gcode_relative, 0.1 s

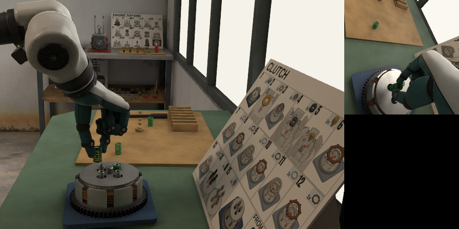R 448 -583 912, 0 0 -100, 88 47 0, 4, tips 16 31 124, 16 58 126, 7 44 68, -10 41 60, -21 40 54. Base. Camera 248 -1247 1175, 44 85 -28, 89 -45 4

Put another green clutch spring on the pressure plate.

G91 G1 X0.2 Y0.3 Z0.0 A-0.2 B0.0 C0.0 S0.0
M100 (middle) 0.0 0.1 -1.1
